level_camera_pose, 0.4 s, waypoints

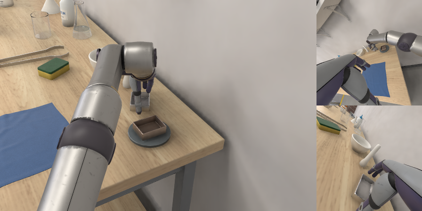R -31 573 856, 4 99 11, 3 -11 99, 100, tips 16 -7 137, 28 110 138, 6 110 138, -11 31 88. L -355 321 455, 0 100 0, -49 0 -87, 106, tips 17 12 136, 28 -115 137, 5 -116 138, -18 -116 134. Camera 606, 2 58 82, 100 -4 0
R492643464504599511503489599100t500500500i500500500m500500500r500500500 L411580364500600500451500413106t500500500i500500500m500500500r500500500

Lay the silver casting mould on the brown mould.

R492645464504599510503490599100r500500499
